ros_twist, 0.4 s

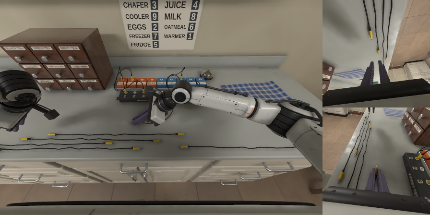R 431 115 17, 4 70 -71, 100 -5 1, 8. L 368 534 85, -1 71 -71, -100 -1 0, 17. Base. Head 0 50. Camera 146 0 451, 64 0 -77, 0 -100 0

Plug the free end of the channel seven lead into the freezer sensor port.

right_twist: {linear: {x: -0.020, y: -0.015, z: 0.119}, angular: {x: -0.20, y: -0.16, z: 0.17}}
right_gripper: {position: 0.000}
left_twist: {linear: {x: 0.000, y: 0.000, z: 0.000}, angular: {x: 0.00, y: 0.00, z: 0.00}}
left_gripper: {position: 0.017}
cmd_vel: {linear: {x: 0.000, y: 0.000}, angular: {z: 0.000}}
head: {pan: 0.00, tilt: 0.00}
